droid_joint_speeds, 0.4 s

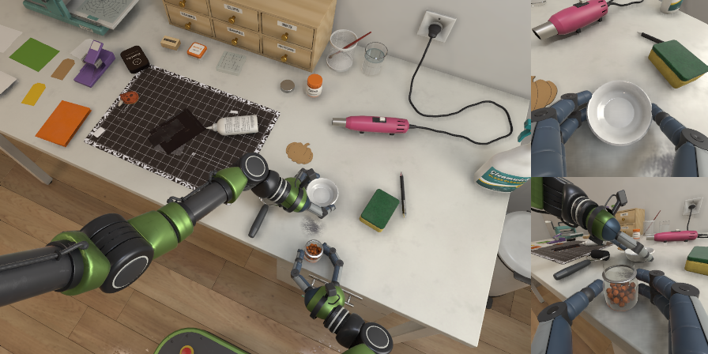R joints 20 -3 64 83 -92 -26, 501 -139 31, 82 56 -12, 57 -82 0, 42, tips 0 -29 145, 12 29 146, -12 31 147. L joints -18 27 44 65 -62 22, 660 -98 25, 59 -47 -66, -62 -79 0, 72, tips 0 46 145, 12 -45 146, -12 -41 146. Torso joints 646. Camera 232 -162 954, 39 21 -90, 43 -90 -2

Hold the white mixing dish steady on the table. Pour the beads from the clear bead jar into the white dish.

[0.00, 0.08, 0.33, -0.19, -0.22, 0.06, 0.79, 0.000, 0.000, 0.000, 0.000, 0.000, 0.000, 0.000, 0.000, 0.000, 0.00, 0.01, -0.02, 0.00, 0.00, -0.01, 0.54, 0.000, 0.000, 0.000, 0.000, 0.000, 0.000, 0.000, 0.000, 0.000, 0.000]
